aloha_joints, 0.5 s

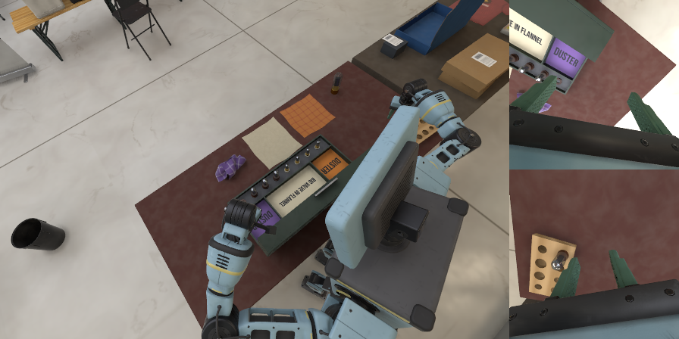R joints 125 122 -106 84 -101 91 -134, 119 -756 968, 0 0 -100, 99 13 0, 46. L joints 109 37 -65 109 104 -115 77, 397 170 1201, 0 0 -100, 0 100 0, 110. Torso joints 493. Base. Camera 219 275 2036, 31 -33 -89, -84 -54 -9
[1.896, 0.649, -1.133, 1.911, 1.821, -2.003, 1.335, 1.00, 2.174, 2.123, -1.841, 1.467, -1.765, 1.595, -2.338, 0.42, 0.493, 0.000, 0.000, 0.000]

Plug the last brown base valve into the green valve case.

[1.900, 0.649, -1.131, 1.912, 1.823, -2.006, 1.337, 1.00, 2.177, 2.181, -1.828, 1.310, -1.789, 1.564, -2.216, 0.42, 0.492, 0.000, 0.000, 0.000]
